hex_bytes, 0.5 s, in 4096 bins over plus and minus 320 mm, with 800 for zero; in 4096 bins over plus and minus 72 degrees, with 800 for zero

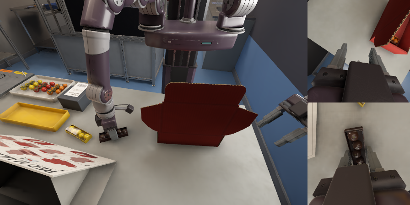R -173 506 357, 1 100 1, -34 0 94, 44. L 361 358 252, -58 80 -13, -23 -2 97, 60. Base. Camera 527, 0 68 74, 100 0 0

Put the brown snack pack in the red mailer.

7FE7FE7C67FF801802AEB8008008008008008005C0800800800
